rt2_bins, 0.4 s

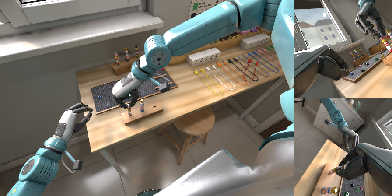R 450 -115 99, 0 -1 -100, 29 96 -1, 1, tips 16 34 124, 17 56 125, 6 45 63. L 519 21 55, 50 -64 -59, -54 30 -78, 2, tips 15 -38 124, 21 -55 125, 4 -56 125. Base. Camera 167 -36 522, 52 -29 -80, -49 -87 0

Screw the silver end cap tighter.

0 128 128 127 128 128 73 254 128 128 128 128 128 128 128 128 128 128 128 128 128 128 128 249 128 128 128 128 128 128 128 128 128 128 128 128
